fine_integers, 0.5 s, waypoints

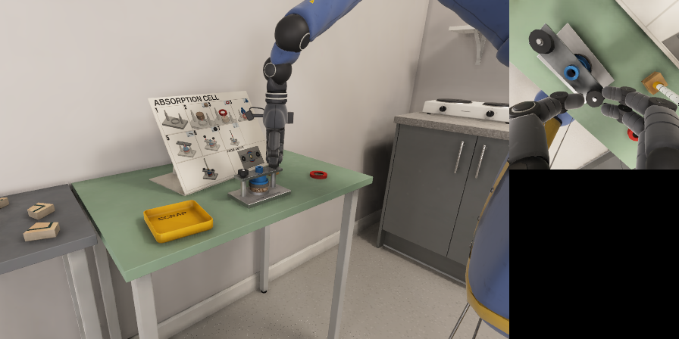R 678 -29 85, 0 0 -100, 58 -82 0, 26, tips 0 -26 158, 15 21 161, -15 22 161. Base. Camera 169 646 359, 62 -71 -33, -75 -66 1
67827,-2899,8531,-29902,-9538,-53,2572,0,-2632,15786,1517,2143,16134,-1517,2237,16101,0,0,0

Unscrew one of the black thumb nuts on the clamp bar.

68020,-2765,8659,-30703,6480,-41,2961,0,-2650,15875,1517,2511,16016,-1517,2588,16004,-14,28,4
